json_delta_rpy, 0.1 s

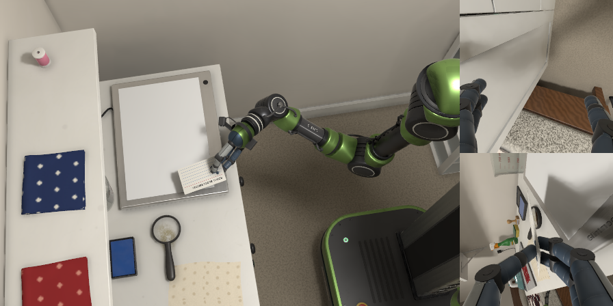R 617 -249 961, 71 56 -42, -33 -27 -91, 0, tips 0 -7 145, 12 6 146, -12 6 146. L 446 597 677, 33 34 -88, -94 6 -33, 126, tips 0 75 145, 12 -74 147, -12 -74 147. Camera 612 277 2332, -3 -38 -92, -99 15 -3

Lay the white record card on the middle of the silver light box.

{"right": {"position": {"x": 12.3, "y": -20.6, "z": 1.6}, "rotation": {"roll": -0.6, "pitch": 1.0, "yaw": 1.3}}, "left": {"position": {"x": 0.2, "y": -0.3, "z": 0.2}}}
